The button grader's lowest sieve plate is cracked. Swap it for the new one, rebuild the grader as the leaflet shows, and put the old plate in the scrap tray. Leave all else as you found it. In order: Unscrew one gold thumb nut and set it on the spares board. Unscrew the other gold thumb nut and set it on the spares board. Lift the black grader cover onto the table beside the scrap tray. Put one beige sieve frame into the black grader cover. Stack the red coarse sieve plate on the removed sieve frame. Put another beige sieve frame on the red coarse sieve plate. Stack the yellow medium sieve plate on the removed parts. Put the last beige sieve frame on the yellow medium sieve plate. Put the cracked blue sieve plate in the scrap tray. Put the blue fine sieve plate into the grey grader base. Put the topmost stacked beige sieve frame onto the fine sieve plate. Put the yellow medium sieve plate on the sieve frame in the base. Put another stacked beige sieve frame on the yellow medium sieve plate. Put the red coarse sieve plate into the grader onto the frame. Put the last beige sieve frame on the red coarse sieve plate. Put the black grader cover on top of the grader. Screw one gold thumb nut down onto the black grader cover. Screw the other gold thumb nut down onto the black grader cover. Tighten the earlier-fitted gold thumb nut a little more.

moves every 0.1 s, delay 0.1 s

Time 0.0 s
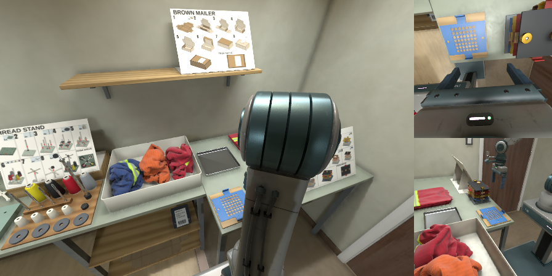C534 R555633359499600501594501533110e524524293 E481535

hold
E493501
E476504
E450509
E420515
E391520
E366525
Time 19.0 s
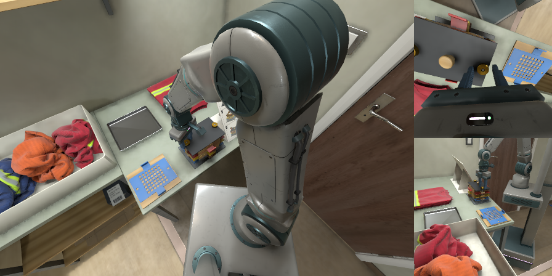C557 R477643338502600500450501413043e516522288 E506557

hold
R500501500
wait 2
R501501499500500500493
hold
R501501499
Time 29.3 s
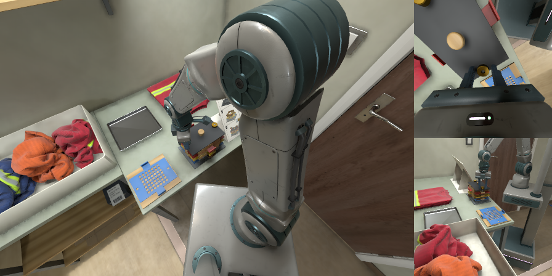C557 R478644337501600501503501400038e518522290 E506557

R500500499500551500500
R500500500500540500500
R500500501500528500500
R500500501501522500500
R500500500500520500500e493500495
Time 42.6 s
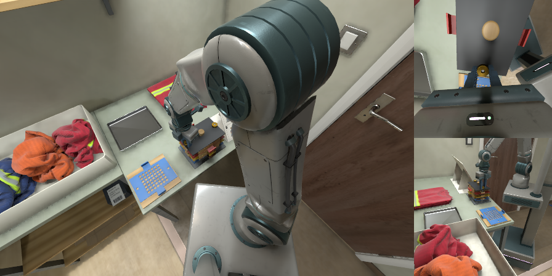C557 R479644337500600502585501447025e514522287 E506557

R501500503500446499500
R501500503500445499500
R500499503500447500500
R500499503500459500500
R499499502500469499500
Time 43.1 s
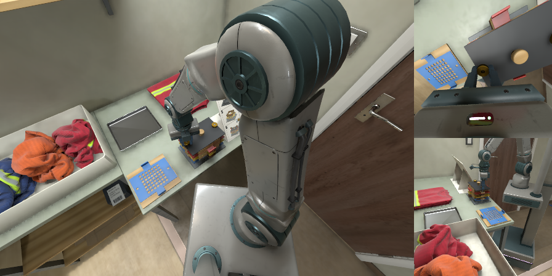C557 R479644338499600501593501537025e517522290 E506557

R499498502500464500500
R499498502500453500500
R499499502501447500500e503500502
R499499502501446500500
R499499502500445500500
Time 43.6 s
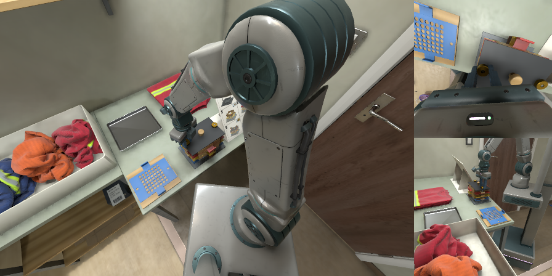C557 R479643338499600500542500591025e519522292 E506557

R498499501500445500500
R498499501500446500500
R498499501500446500500
R498499500500445500500
R498498500500445500500
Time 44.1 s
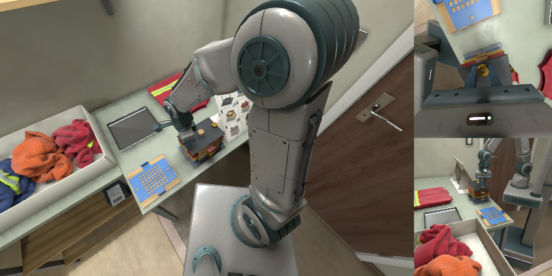C557 R478643339500600499449501586025e522522294 E506557

R498499500500445500500
R499499500500445500500
R499499500500445500500
R499499500500446500500e504501504
R499499500499446500500
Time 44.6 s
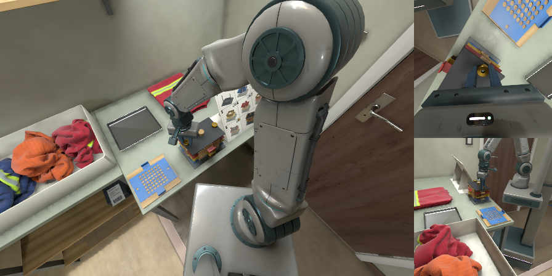C557 R478643339501600499400501506025e526522297 E506557

R499499500500448500500
R499499500500459500500
R500498500500473500500
R500498500500487500500
hold
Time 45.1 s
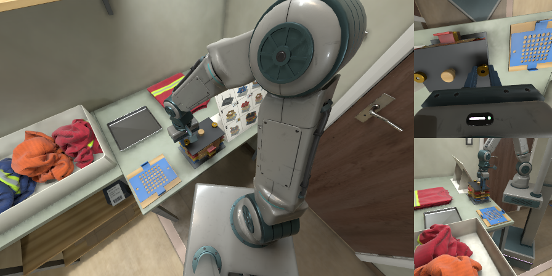C557 R477643338501600500420501440025e528523300 E506557

R500498500500499500500
hold
hold
R500498500500500500515
R500498500500500500513
hold
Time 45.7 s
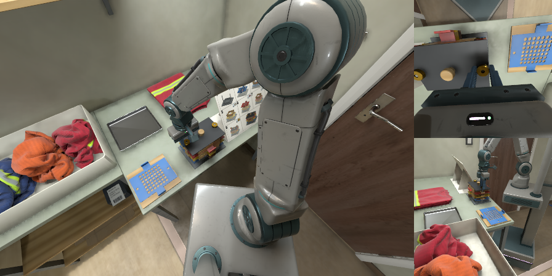C557 R477643338501600500421501438040e529523300 E506557

hold
hold
hold
hold
hold
R500500500500508500500
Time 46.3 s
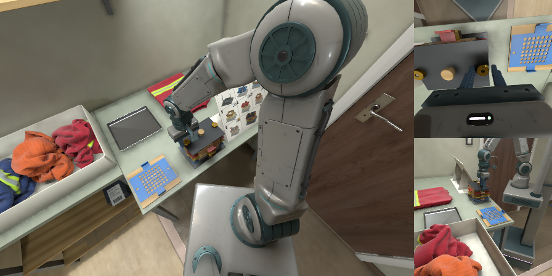C557 R477643338501600500421501438038e529523300 E506557

R500501500500519500500
R500501500500534500500
R500500499500547500500
R500500499500554500500
R500500500500555500500
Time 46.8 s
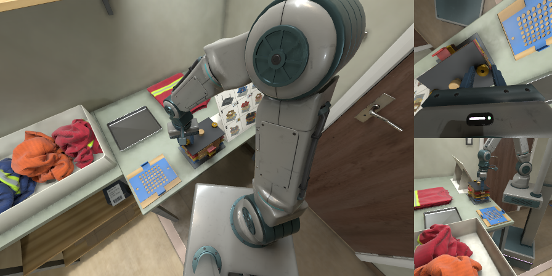C557 R477643338501600499402501478038e527522298 E506557

R501500501500555500500
R500499500500555500500
R500499500500556500500
R500500500500556500500
R501500500500555500500
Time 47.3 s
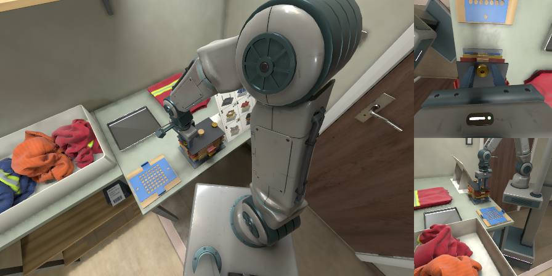C557 R478643339500600499436501577038e524522295 E506557

R501500500500555500500
R500500500500555500500
R500501500500555500500e491500493
R500500500500555500500
R500500500500555500500
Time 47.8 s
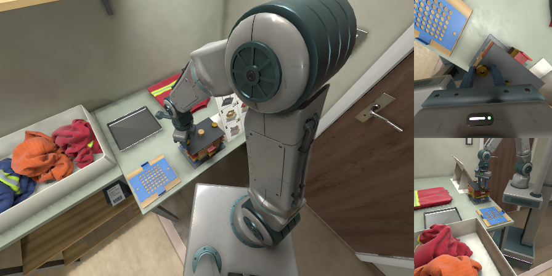C557 R479643339499600500529500596038e520522292 E506557

R500500501500555500500
R500500500500556500500
R500500499500556500500
R500500500500555500500
R500500500500555500500
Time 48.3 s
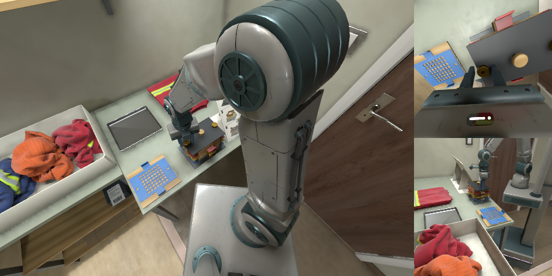C557 R479643338499600501596500528038e517522290 E506557

R500499500500555500500
R501499500500555500500
R501500501501555500500
R500500501501556500500
R500500499500555500500
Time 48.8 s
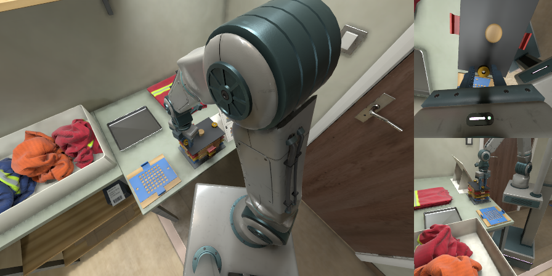C557 R479643338501600502576501435038e514522287 E506557

R500499499500555501500e491501492
R500500500500555500500
R499500500500555500500
R500500500500555500500
R501500500501555500500
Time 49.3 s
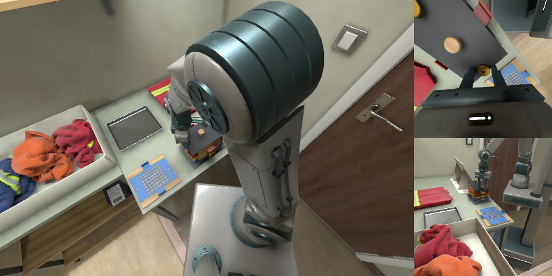C557 R478643338501600500487501401038e510523284 E506557

R501501499501553500500
R500501500500542500500
R500501500500528500500
R500501500500514500500
hold
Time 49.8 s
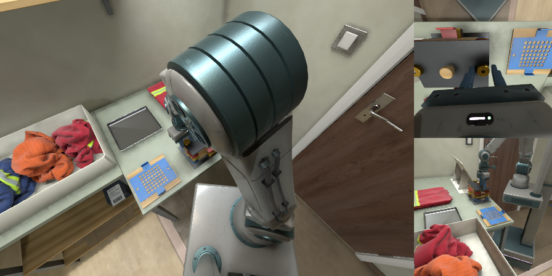C557 R477644338502600500424501435038e506524281 E506557

hold
hold
R500500500500499500462
hold
hold
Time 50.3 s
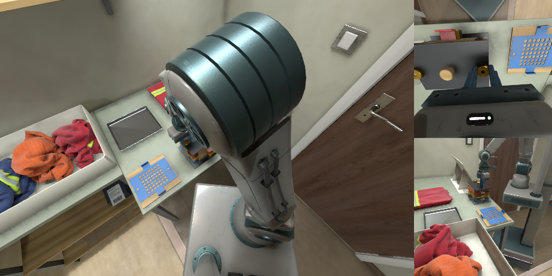C557 R477644338502600500424501435026e506524281 E506557

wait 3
R500499500500492500500
R500498500500482500500
R500498500500466500500
R500498500500454500500
R500498500500448500500
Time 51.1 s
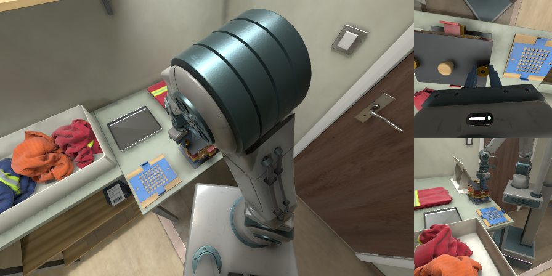C557 R477644338502600500443501418025e507523282 E506557

R500498501500446500500
R501498501500446500500
R501498501500446500500
R501498501500446500500
R501498501500446500500
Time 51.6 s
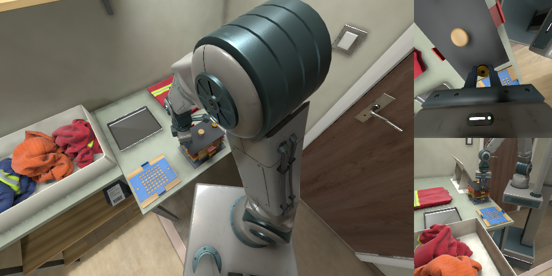C557 R478644337501600501534501406025e512522286 E506557

R501498502500446499500
R500498502500446499500
R500498502500446500500
R500498502500446500500
R500498502500446499500
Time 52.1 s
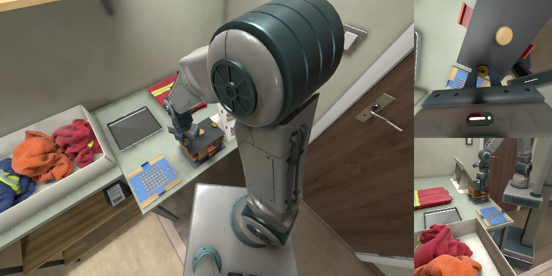C557 R479644337500600501597501474025e516522289 E506557

R500497502500449500500
R499497502500460500500
R499496502501469500500e501499499
R499496502501464500500
R499496502500454500500
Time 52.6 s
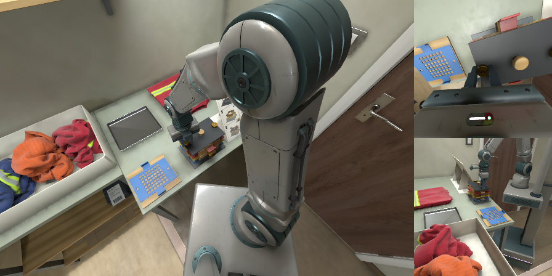C557 R479644338499600501586501551025e518522290 E506557

R499496502500448500500
R499496502501446500500
R499496502500446500500
R499496502500446500500
R498496501500446500500
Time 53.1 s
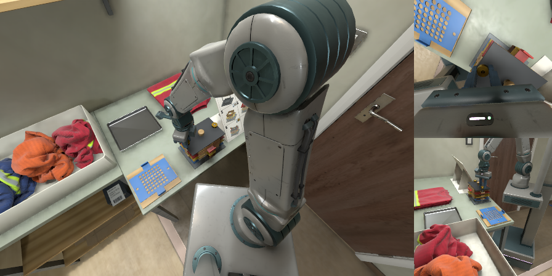C557 R479644338499600499513501599025e520522293 E506557

R498496501500446500500
R498496500500446501500
R499496500500446500500
R499497501500446500500
R499497501500446500500e505500502
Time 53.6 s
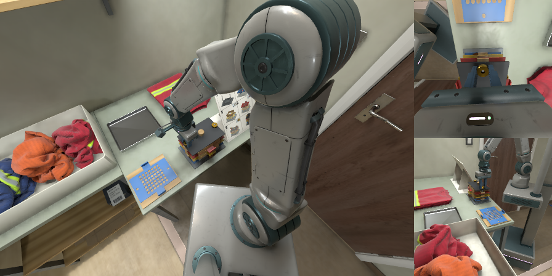C557 R478644339500600499426501567025e523522295 E506557

R499497501500446500500
R499497500500446500500
R499497500499446500500
R499497500499448500500
R500496500500459500500
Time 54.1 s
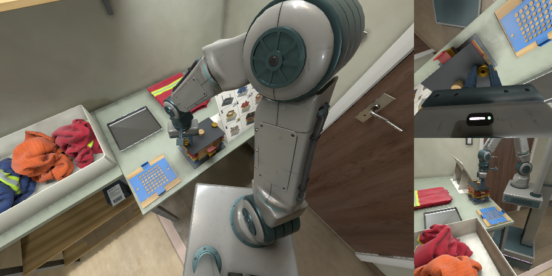C557 R477643338501600499403501477025e526522298 E506557

R500496500500473500500
R500496500500487500500
hold
R501496500
R501496500500500500500
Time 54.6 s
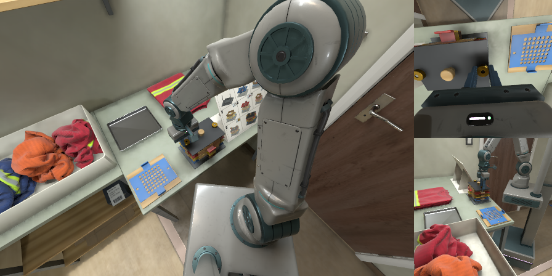C557 R478643338501600500421501438025e529523300 E506557

hold
R501496500500500500514
R501496500500500500513
hold
hold
hold
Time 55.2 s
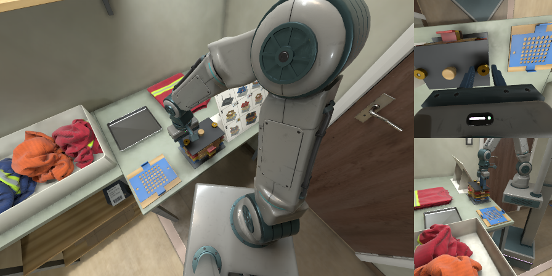C557 R478642338501600500421501438038e529522299 E506557

R500500499
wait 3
R499501500500508500500
R499501500500518500500
R499501500500533500500
R500500500500545500500
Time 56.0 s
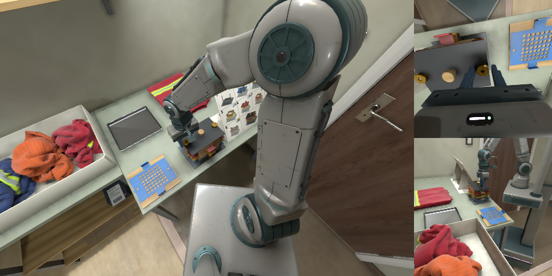C557 R477643338501600499415501448038e528523299 E506557

R501500500500551500500
R501500500500552500500
R501500500500552500500
R500500500501552500500
R500500500501552500500
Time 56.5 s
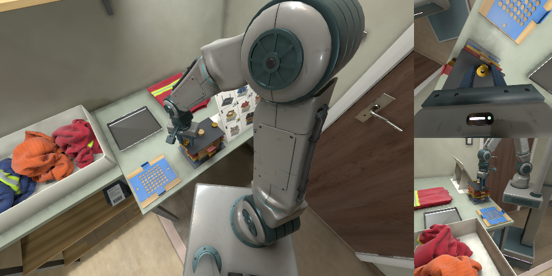C557 R478643339500600499405501532038e525522297 E506557

R500500499500552500500
R501500500500553500500e492499493
R501499501500553500500
R500499500500552500500
R500499501500552500500
